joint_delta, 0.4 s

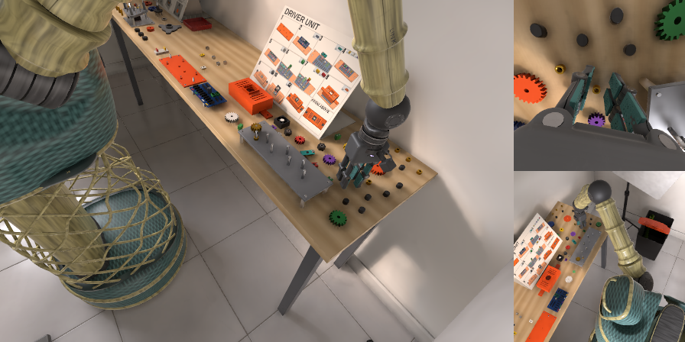R joints 138 23 -24 103 0 -30 85, 639 -588 29, 0 0 -100, -89 46 0, 29. Torso joints 562. Base. Camera 128 -789 568, 42 50 -75, 81 -58 7

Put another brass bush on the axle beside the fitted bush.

R493503502499501507498500 B500500500
